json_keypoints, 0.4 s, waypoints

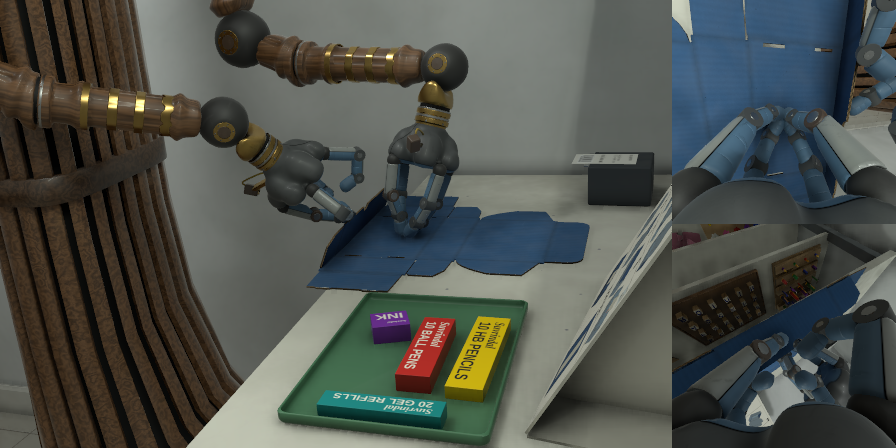R 378 82 853, 53 49 -69, 60 36 72, 19, tips 0 -4 181, 34 0 132, 0 34 132, -35 2 133. L 476 102 823, -23 -28 -93, -65 -67 36, 0, tips 0 8 180, 10 0 180, 1 -9 179, -9 -1 180. Base. Camera 836 -1153 1254, -35 89 -30, 94 34 -9
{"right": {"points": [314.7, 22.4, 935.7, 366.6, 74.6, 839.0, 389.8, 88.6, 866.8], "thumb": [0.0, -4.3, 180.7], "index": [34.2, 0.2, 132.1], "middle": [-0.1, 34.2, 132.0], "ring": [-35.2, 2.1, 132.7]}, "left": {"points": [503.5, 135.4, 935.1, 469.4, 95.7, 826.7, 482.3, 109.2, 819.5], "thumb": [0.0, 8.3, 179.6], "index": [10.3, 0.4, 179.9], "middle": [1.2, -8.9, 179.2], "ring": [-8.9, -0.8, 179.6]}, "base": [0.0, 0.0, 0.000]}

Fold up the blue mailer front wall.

{"right": {"points": [330.3, 22.0, 932.7, 386.7, 76.2, 840.6, 403.3, 86.1, 860.8], "thumb": [0.0, 6.8, 174.7], "index": [34.3, 0.2, 132.0], "middle": [-0.1, 34.2, 131.9], "ring": [-34.8, 0.0, 131.8]}, "left": {"points": [499.8, 134.6, 926.4, 465.2, 94.7, 818.1, 478.1, 108.2, 810.9], "thumb": [0.0, -19.6, 159.6], "index": [-29.0, 0.1, 149.2], "middle": [-0.3, 28.3, 149.2], "ring": [30.4, 0.1, 148.9]}, "base": [0.2, 0.0, 0.000]}
